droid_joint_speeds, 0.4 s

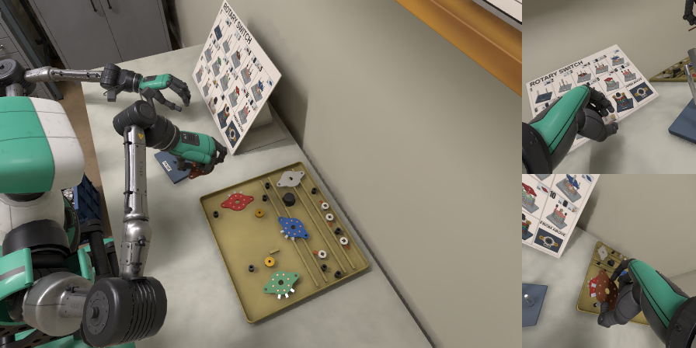R joints 157 40 -92 109 91 -98 80, 530 -100 167, 0 0 -100, 97 -24 0, 31, tips 16 16 110, 16 78 111, 6 45 63, -10 43 56, -22 42 51. L joints 112 97 -79 134 74 -20 35, 570 224 78, 50 -43 -75, -75 22 -63, 20, tips 15 -30 124, 21 -64 125, 4 -65 125, -12 -65 122, -27 -67 109. Torso joints 52. Base. Camera 432 -577 806, 27 51 -82, 89 -45 2

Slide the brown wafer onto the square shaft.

[-0.22, 0.04, 0.24, 0.06, -0.02, 0.20, -0.44, 0.84, 0.000, 0.000, 0.000, 0.000, 0.000, 0.000, 0.000, 0.000, 0.000, 0.000, 0.000, 0.000, 0.000, 0.000, 0.000, -0.01, -0.01, -0.01, -0.01, -0.02, 0.01, 0.01, 0.79, 0.000, 0.000, 0.000, 0.000, 0.000, 0.000, 0.000, 0.000, 0.000, 0.000, 0.000, 0.000, 0.000, 0.000, 0.000, 0.003, 0.000, 0.000, 0.000]
